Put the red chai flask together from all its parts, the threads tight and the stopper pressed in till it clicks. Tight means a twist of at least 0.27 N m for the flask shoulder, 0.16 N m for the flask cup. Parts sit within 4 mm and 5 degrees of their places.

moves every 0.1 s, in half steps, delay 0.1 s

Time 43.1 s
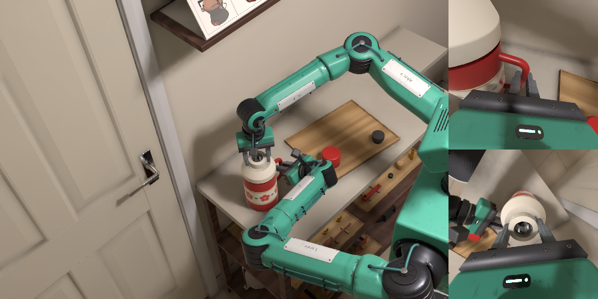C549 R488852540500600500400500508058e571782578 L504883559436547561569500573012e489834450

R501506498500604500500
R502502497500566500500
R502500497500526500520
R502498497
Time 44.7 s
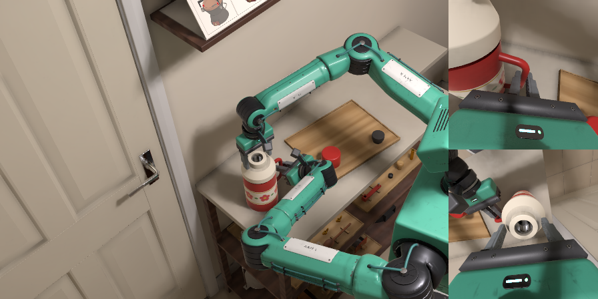C549 R488851540500600499431500427078e572785580 L504883559436547561569500572012e489834450

R501498498502388501500
R501498498500390500500
R501498498500388500500
R501498498500388500500
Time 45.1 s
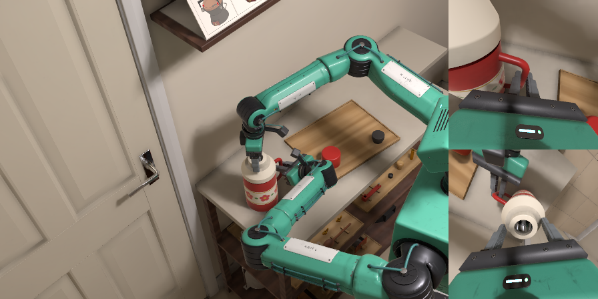C549 R488851540500600500509500400078e571789581 L504883559436547561569500572012e489834450

R502498497500388500500e498508499
R502498497500388500500
R502496497500388500500
R501498498500388500500
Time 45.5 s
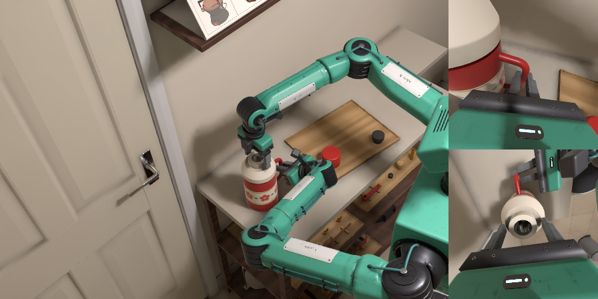C549 R488850540500600500580500441078e571791581 L504883559436547561569500572012e489834450

R501500498499396502495
R501498498500436500500
R502498497500478500495
hold
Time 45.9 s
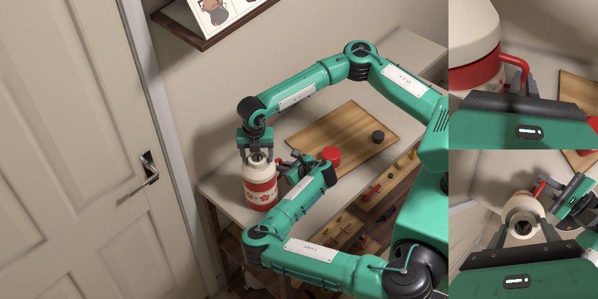C549 R488851540500600500600500497068e571793582 L504883559436547561569500572012e489834450

R502498497500500500495
hold
R501498498500500500495
hold
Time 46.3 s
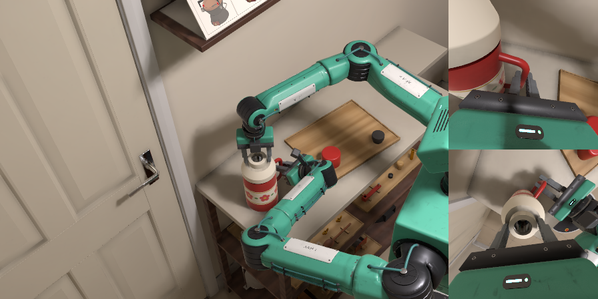C549 R488851540500600500600500498058e571793582 L504883559436547561569500572012e489834450

R502498497500500500495
hold
R502498497500500500495
hold
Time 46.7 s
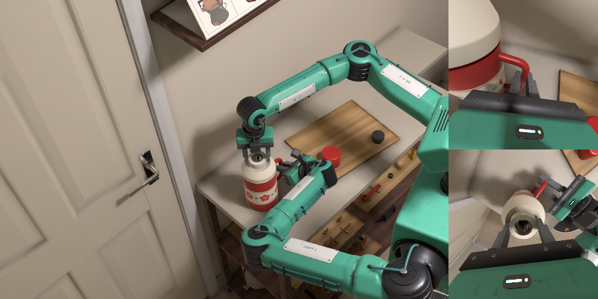C549 R488851540500600500600500498057e571793582 L504883559436547561569500572012e489834450

hold
R501498498500548500500
R501498498500594500500
R502498497500610500500e496488495
R502500497501612498500
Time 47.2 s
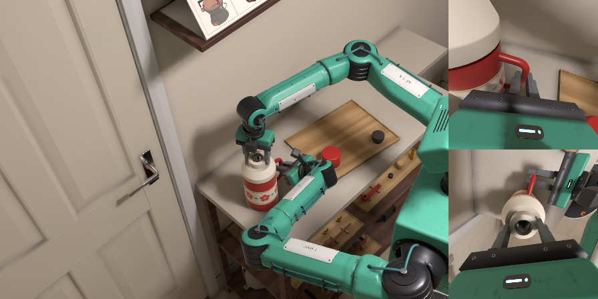C549 R488851540500600500583500445057e572791581 L504883559436547561569500572012e489834450

R502500497501612498500
R502500497500612500500
R502500497498612499500
R501500498498610499500e497488493
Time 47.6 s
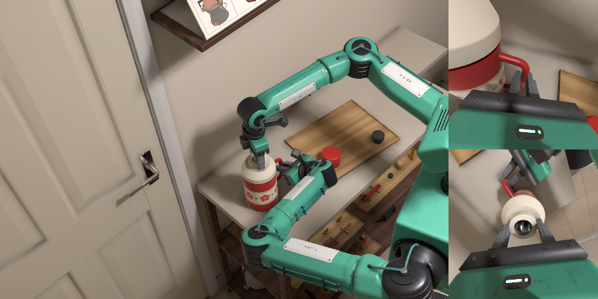C549 R488851540500600500513500401057e572789581 L504883559436547561569500572012e489834450

R502500497498610499500
R502500497498612499500
R502500497498612499500
R501500498498614499500
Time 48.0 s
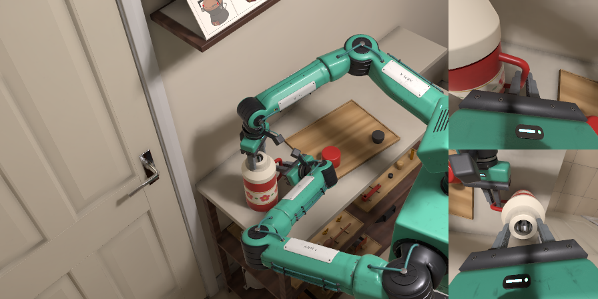C549 R488851540500600500435500424057e572786580 L504883559436547561569500572012e489834450

R501500498500612500500
R502500497500610500500e495486492
R502500497500612500500
R501500498500614500500
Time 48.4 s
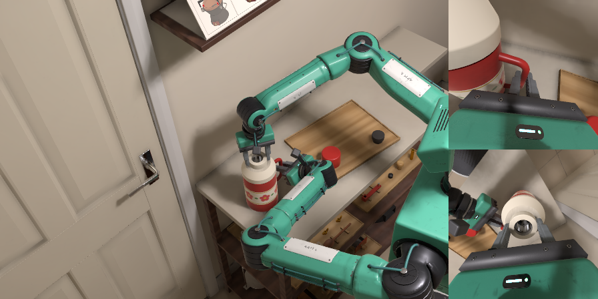C549 R488851540500600500400500498057e572782579 L504883559436547561569500572012e489834450

R501500498500612500500
R501500498500604500500
R502500497500564500500
R504500498500524500521
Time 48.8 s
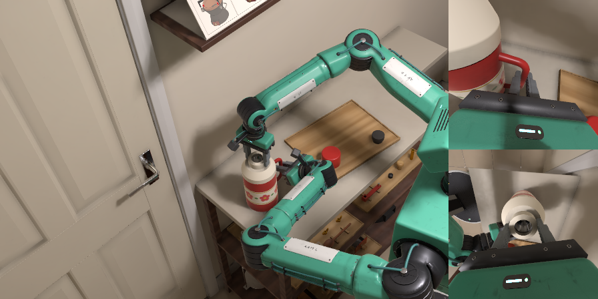C549 R488851540500600500422500563057e572779578 L504883559436547561569500572012e489834450

hold
hold
hold
R501496498500492500500
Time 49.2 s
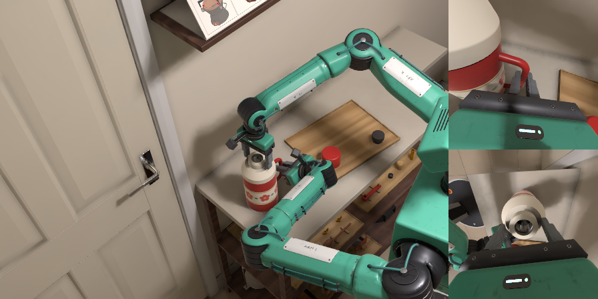C549 R488852540500600499424500564078e572779578 L504883559436547561569500572012e489834450

R501496498500452500500e495504497
R501496498500410500500
R501496498500392500500
R501498498500388500500
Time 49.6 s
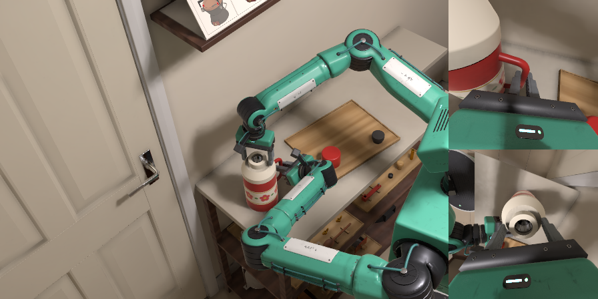C549 R488851540500600499401500514078e572781579 L504883559436547561569500572012e489834450

R502498497502388501500
R502498497502388501500
R502498497500386500500
R501498498500388500500
